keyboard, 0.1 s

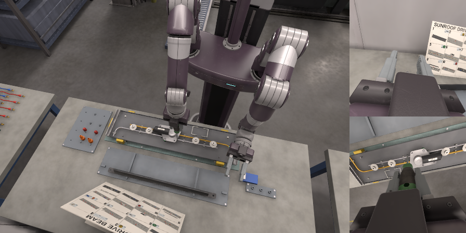R -10 757 389, -1 100 1, -96 -1 27, 31. L 212 796 190, -38 7 -92, -93 0 38, 45. Base. Camera 1015, -2 87 50, 100 2 0

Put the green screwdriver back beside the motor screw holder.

R> a1 s6 q10 x31
